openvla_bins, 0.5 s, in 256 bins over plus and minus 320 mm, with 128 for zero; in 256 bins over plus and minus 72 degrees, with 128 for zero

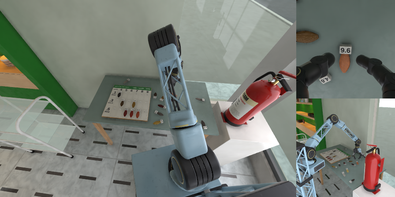R 227 -101 1163, 0 62 78, 60 -63 50, 38, tips 0 -32 176, 30 124 157, 0 30 178, -30 124 157. Camera 915, 0 -62 -78

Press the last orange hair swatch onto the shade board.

129 136 137 128 128 128 65 128 128 128 128 128 128 128 128 128 128 128 128
